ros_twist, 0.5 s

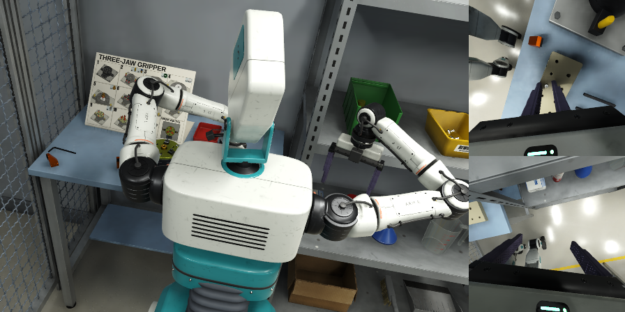R 349 -320 182, 0 0 -100, -34 -94 0, 128. L 455 56 35, 0 0 -100, 86 52 0, 26. Base. Camera -704 -26 969, 81 5 -58, 15 -98 12

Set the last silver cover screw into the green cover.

right_twist: {linear: {x: 0.000, y: 0.000, z: 0.000}, angular: {x: 0.00, y: 0.00, z: 0.00}}
right_gripper: {position: 0.128}
left_twist: {linear: {x: 0.001, y: 0.000, z: 0.000}, angular: {x: 0.00, y: 0.00, z: 0.00}}
left_gripper: {position: 0.000}
cmd_vel: {linear: {x: 0.000, y: 0.000}, angular: {z: 0.000}}
